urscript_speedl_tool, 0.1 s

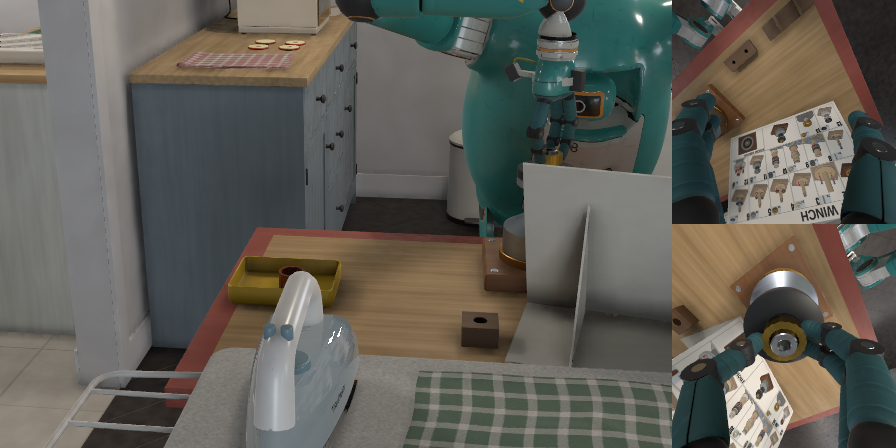R 327 405 1384, 0 100 0, 61 0 80, 34, tips 0 -27 145, 12 24 146, -12 24 146. L 630 307 1324, 0 100 0, 70 0 -72, 126, tips 0 75 145, 12 -74 147, -12 -74 147. Camera 610, 0 35 94, 100 0 0

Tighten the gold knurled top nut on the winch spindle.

speedl(in_tool([0.005, 0.001, 0.003, 0.00, 0.01, 1.98]), a=5) # right
rq_move(215) # right
set_thumb([0.000, 0.000, 0.000]) # right
set_index([0.000, 0.000, 0.000]) # right
set_middle([0.000, 0.000, 0.000]) # right
speedl(in_tool([0.000, 0.000, 0.000, 0.00, 0.00, 0.00]), a=5) # left
rq_move(0) # left
set_thumb([0.000, 0.000, 0.000]) # left
set_index([0.000, 0.000, 0.000]) # left
set_middle([0.000, 0.000, 0.000]) # left
